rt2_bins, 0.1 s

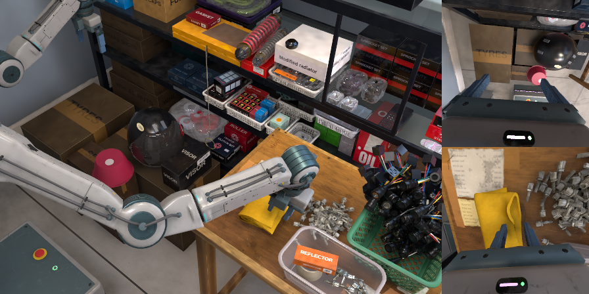R 556 -700 33, 4 18 -98, 15 -97 -18, 36. L 725 239 81, 0 0 -100, 0 -100 0, 110. Camera -96 -1052 977, 55 46 -70, 64 -77 -1

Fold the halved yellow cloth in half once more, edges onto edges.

0 128 128 127 128 128 128 194 128 128 128 128 128 128 0
